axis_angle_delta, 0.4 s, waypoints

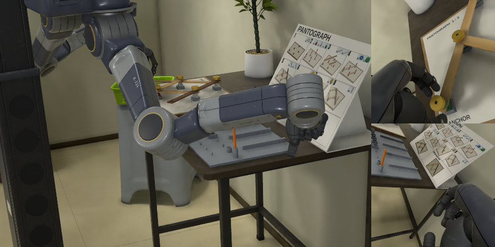R 359 -522 134, 6 30 -95, 70 67 26, 16, tips 18 25 107, 17 68 108, 6 43 74, -10 40 66, -22 39 60. L 439 521 65, -1 0 -100, -100 -2 1, 36, tips 15 -21 125, 24 -72 125, 6 -72 125, -10 -40 66, -21 -39 59. Base. Camera -366 -1539 629, 40 86 -33, 90 -44 -6

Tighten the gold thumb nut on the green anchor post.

right position: 0.0 0.0 0.0; gripper: 1.6; thumb: 0.0 0.0 0.0; index: 0.0 0.0 0.0; middle: 0.0 0.0 0.0; ring: 0.0 0.0 -0.1; little: 0.0 0.1 0.0
left position: 0.0 -0.1 0.0; rotation: 0.01 0.00 1.00 46.0; gripper: 3.6; thumb: 0.0 0.0 0.0; index: 0.0 -0.1 0.0; middle: -0.1 0.0 0.0; ring: 0.0 0.0 -0.1; little: 0.0 0.0 -0.1
base: 0.0 0.0 0.0
